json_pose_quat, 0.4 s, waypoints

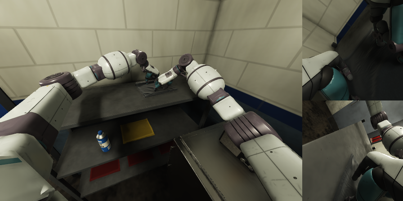R 760 264 1228, 33 42 -85, -75 67 4, 31, tips 21 23 153, 22 94 155, 9 54 93. L 853 377 1228, 22 25 -94, -75 66 0, 31, tips 21 -23 153, 22 -94 154, 8 -54 93. Head 25 33. Camera 116 38 1564, 76 35 -54, 42 -91 0
{"right": {"position": [0.760, 0.264, 1.228], "rotation": [0.245, -0.388, 0.879, 0.130], "gripper": 0.031, "thumb": [0.021, 0.023, 0.153], "index": [0.022, 0.094, 0.155], "middle": [0.009, 0.054, 0.093]}, "left": {"position": [0.853, 0.377, 1.228], "rotation": [0.156, -0.406, 0.898, 0.070], "gripper": 0.031, "thumb": [0.021, -0.023, 0.153], "index": [0.022, -0.094, 0.154], "middle": [0.008, -0.054, 0.093]}, "head": [0.436, 0.576]}

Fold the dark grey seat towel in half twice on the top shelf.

{"right": {"position": [0.762, 0.266, 1.219], "index": [0.022, 0.093, 0.154]}, "left": {"position": [0.855, 0.377, 1.218], "thumb": [0.022, -0.023, 0.153], "index": [0.021, -0.093, 0.154]}}
